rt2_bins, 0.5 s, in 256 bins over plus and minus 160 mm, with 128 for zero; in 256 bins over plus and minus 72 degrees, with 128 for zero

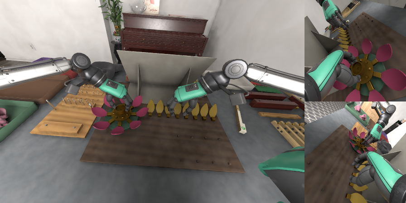R 384 -226 116, 0 0 -100, 40 91 0, 33, tips 15 23 125, 24 71 126, 6 71 125, -10 40 66, -21 40 59. L 504 0 77, 1 -1 -100, 29 96 0, 36, tips 11 -22 124, 23 -75 125, 6 -71 125, -10 -43 56, -22 -41 51. Base. Camera 172 -27 431, 67 -25 -70, -29 -95 6

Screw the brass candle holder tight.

0 128 128 128 128 128 128 166 128 128 128 128 128 128 128 128 128 128 128 128 128 128 128 128 128 128 128 128 128 147 126 135 129 128 118 130 128 124 129 128 128 128 128 128 128 128 128 128
